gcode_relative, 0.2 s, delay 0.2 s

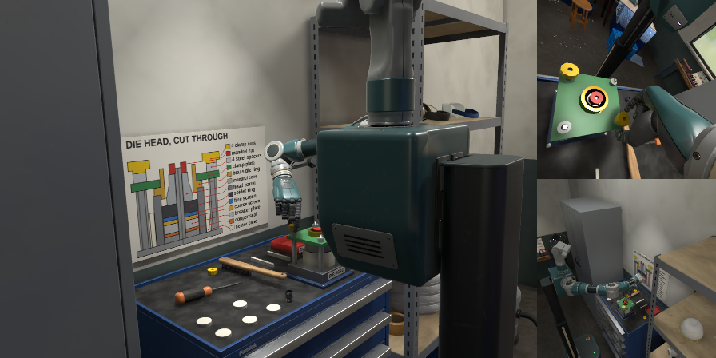R 514 -282 158, 0 1 -100, -82 57 0, 23, tips 15 20 125, 15 74 126, 6 43 74, -10 40 66, -21 39 60. Base. Camera -296 634 496, 69 -70 -16, -72 -70 -4

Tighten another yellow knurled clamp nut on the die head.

G91 G1 X-0.6 Y0.4 Z0.1 A-0.1 B-0.4 C17.5 S17.5
M100 (thumb) -0.1 6.0 0.0
M100 (index) 0.1 -4.7 0.0
